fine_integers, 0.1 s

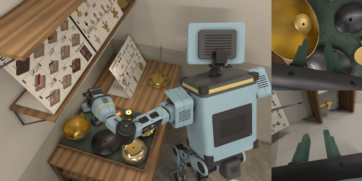R 477 -34 341, 62 70 34, -23 -25 94, 29. L 265 728 139, -4 30 -95, 14 -94 -31, 32. Base. Camera -591 700 1274, 64 -21 -74, -32 -95 -1
47662,-3416,34095,5434,14327,20407,2869,26493,72781,13910,-28213,-2102,313,3221,0,0,0

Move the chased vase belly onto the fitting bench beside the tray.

47656,-3419,34095,5433,14327,20406,2869,26525,72916,13409,-28195,-2109,260,3521,3,-3,2
